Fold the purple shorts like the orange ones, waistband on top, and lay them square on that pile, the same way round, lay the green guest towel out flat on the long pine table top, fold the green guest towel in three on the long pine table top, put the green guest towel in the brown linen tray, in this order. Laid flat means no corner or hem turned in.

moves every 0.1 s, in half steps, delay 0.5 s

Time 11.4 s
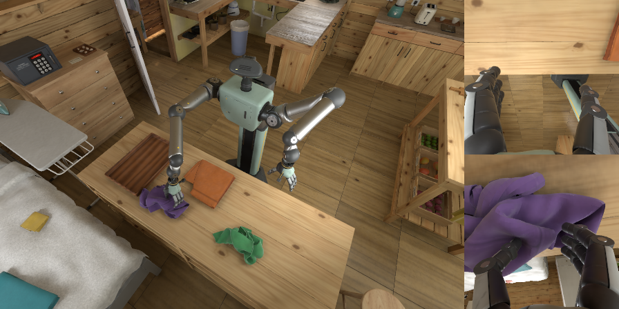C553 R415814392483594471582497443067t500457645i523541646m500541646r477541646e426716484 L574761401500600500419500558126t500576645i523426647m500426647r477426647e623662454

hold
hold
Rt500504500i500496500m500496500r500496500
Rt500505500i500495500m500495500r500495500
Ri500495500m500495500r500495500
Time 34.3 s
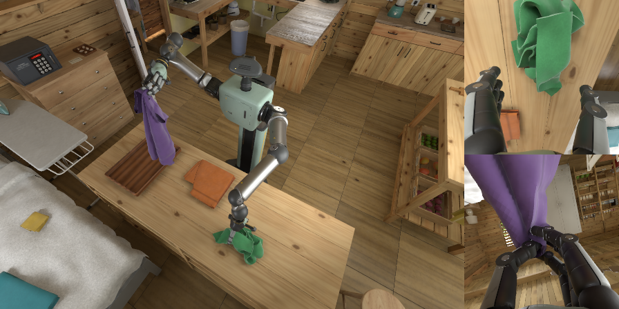C553 R406659457467534412590483460001t500493644i523493642m500512649r477492642e406675577 L513796342498600497449496414126t500576645i523426647m500426647r477426647e559705402

L489552504
L490536503500500500500
L497516504
L502504503
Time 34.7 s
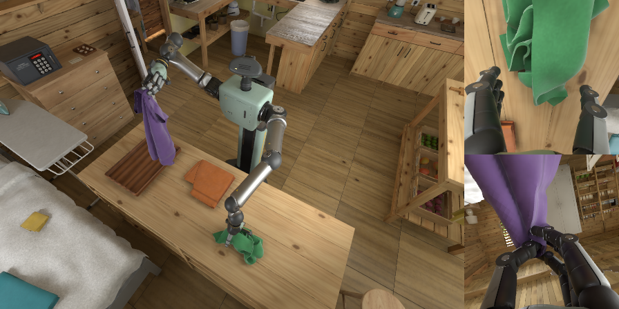C553 R406659457467534412590483460001t500493644i523493642m500512649r477492642e406675577 L510812342499600499449499414126t500576645i523426647m500426647r477426647e553716401

hold
hold
L502498503
Lt500496500i500504500m500504500r500504500
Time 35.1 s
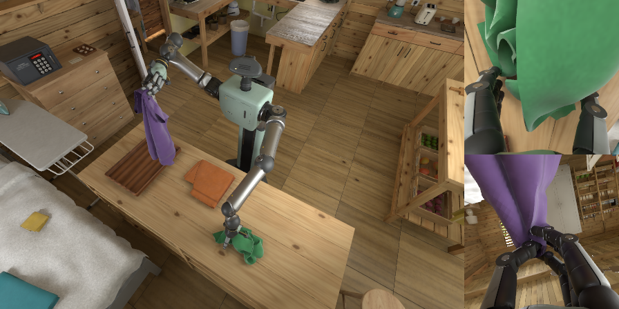C553 R406659457467534412590483460001t500493644i523493642m500512649r477492642e406675577 L507824343500600500449500414126t500576645i523426647m500426647r477426647e546725403

Lt500495500i500505500m500505500r500505500
Lt500495500i500505500m500505500r500505500
Lt500496500i500505500m500504500r500504500
Lt500496500i500505500m500505500r500505500
Li500505500
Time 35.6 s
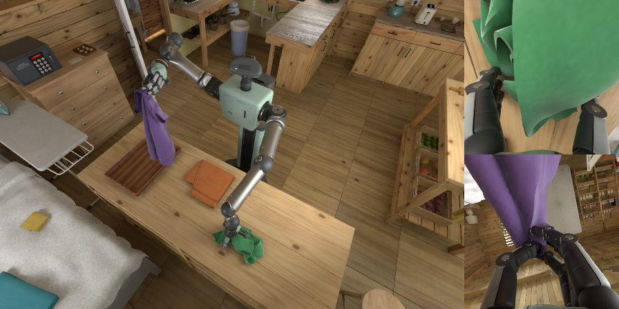C553 R406659457467534412590483460001t500493644i523493642m500512649r477492642e406675577 L507825343500600500449500414126t500575645i523426647m500427647r477427647e546726403

Lt500497500i500505500m500504500r500504500
Lt500497500i500505500m500504500r500504500
Li500506501m500504500r500504500
Lt500497500i500506501m500504500r500504500
Lt500497500m500504500r500504500
Lt500497500i500504500m500504500r500504500
Lt500496500i500504500m500504500r500504500
Lm500504500r500504500
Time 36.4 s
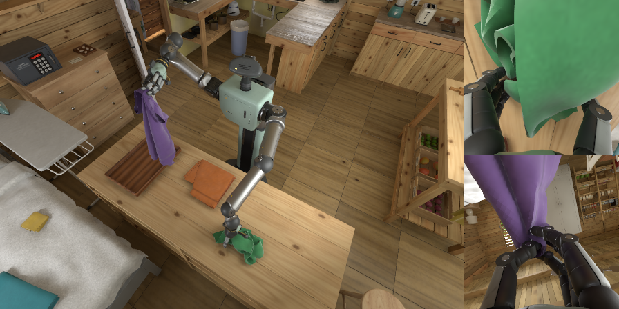C553 R406659457467534412590483460001t500493644i523493642m500512649r477492642e406675577 L507825343500600500449500414110t500566645i523437646m500438647r477438647e546726403

Lt500496500i500504500m500504500r500504500
Li500504500m500504500r500504500
Lt500496499i500505500m500504500r500504500
Lt500496499i500505500m500504500r500504500
Lt500496499i500505500m500505500r500505500
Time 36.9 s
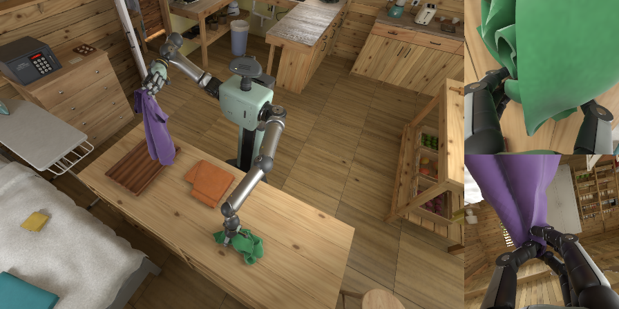C553 R406659457467534412590483460001t500493644i523493642m500512649r477492642e406675577 L507825343500600500449500414101t500562646i523442647m500443647r477443647e546726403

Lt500496500i500505500m500505500r500505500
Lt500496500i500505500m500505500r500505500
Lt500496500i500505500m500505500r500505500
Lt500496500i500506500m500505500r500505500
Lt500496500m500505500r500505500
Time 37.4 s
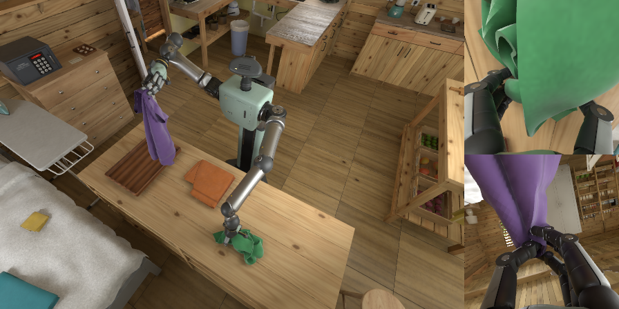C553 R406659457467534412590483460001t500493644i523493642m500512649r477492642e406675577 L507825343500600500449500414091t500557645i523446647m500449647r477449647e546726403

Lt500495500i500506500m500505500r500505500
Lt500495500i500506500m500505500r500505500
Lt500495500m500505500r500505500
Lt500495500i500505500m500505500r500505500
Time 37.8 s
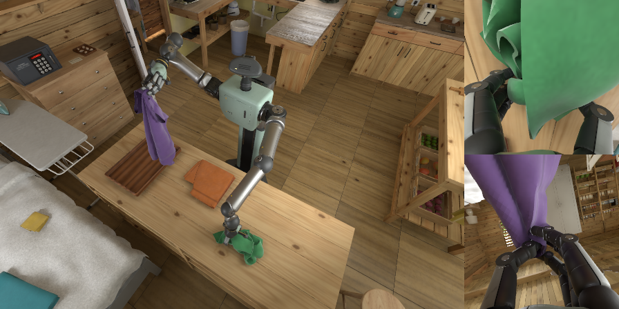C553 R406659457467534412590483460001t500493644i523493642m500512649r477492642e406675577 L507825343500600500449500414082t500553645i523450646m500454647r477454647e546726403

Li500505500m500505500r500505500
Lt500495500i500505500m500505500r500505500
Lt500495500i500505500m500505500r500505500
Lt500495500i500505500m500505500r500505500
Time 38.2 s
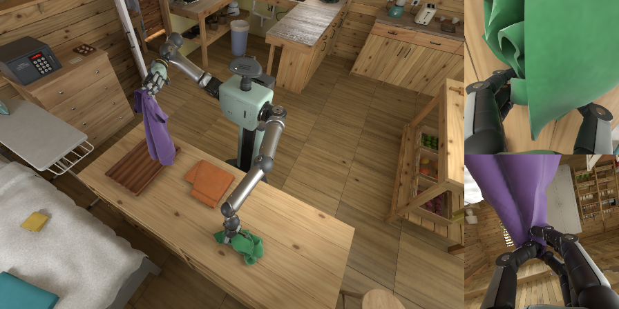C553 R406659457467534412590483460001t500493644i523493642m500512649r477492642e406675577 L507825343500600500449500414072t500549645i523455646m500459647r477460647e546726403

Lt500495500i500505500m500505500r500505500
Lt500495500i500505500m500505500r500505500
Lt500495500i500505500m500505500r500505500
Lt500495500i500505500m500505500r500505500
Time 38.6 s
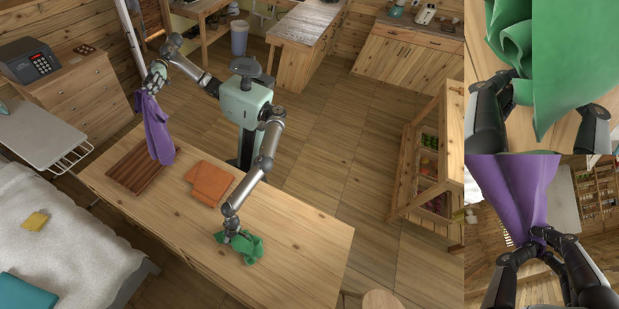C553 R406659457467534412590483460001t500493644i523493642m500512649r477492642e406675577 L507825343500600500449500414062t500545645i523459646m500465647r477465647e546726403

Lt500495500i500505500m500505500r500505500
Lt500495500i500505500m500505500r500505500
Lt500495500i500505500m500506500r500505500
Lt500495500i500505500m500506500r500505500
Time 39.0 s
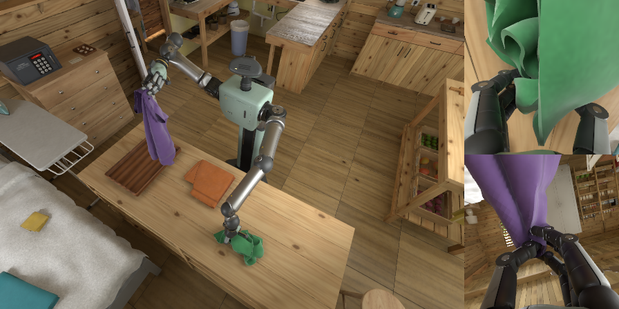C553 R406659457467534412590483460001t500493644i523493642m500512649r477492642e406675577 L507825343500600500449500414052t500540645i523463646m500470647r477470647e546726403

Lt500495500i500505500m500506500r500505500
Lt500495500i500505500m500506500r500505500
Lt500495500i500505500m500506500r500505500
Lt500495500i500505500m500506500r500506500
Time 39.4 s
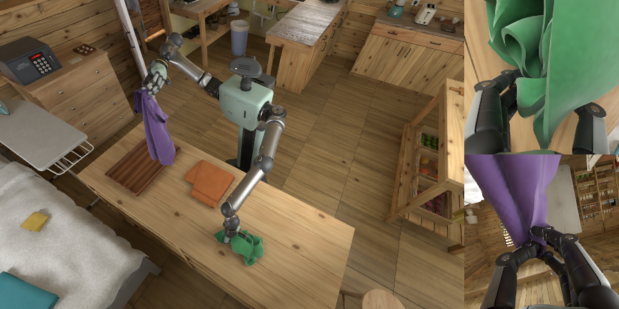C553 R406659457467534412590483460001t500493644i523493642m500512649r477492642e406675577 L507825343500600500449500414042t500536645i523467647m500475647r477476647e546726403

Lt500495500i500505500m500506500r500506500
Lt500494500i500505500m500506500r500506500
Lt500494500i500505500m500507500r500506500
Lt500494500i500506500m500507499r500506500
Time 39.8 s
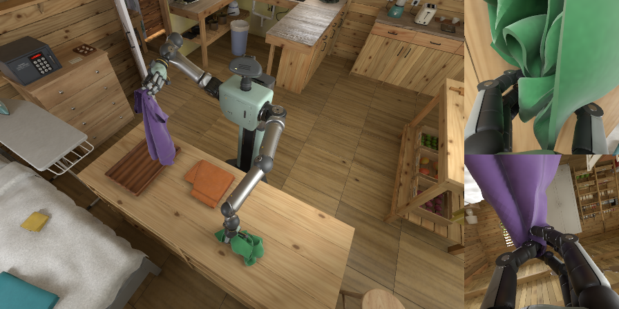C553 R406659457467534412590483460001t500493644i523493642m500512649r477492642e406675577 L507825343500600500449500414032t500531645i523471647m500481647r477481647e546726403

Lt500494500i500506500m500508499r500506500
Lt500493500i500506500m500508499r500506500
Lt500498499i500507499m500508499r500506499
Li500507499m500504498r500506499
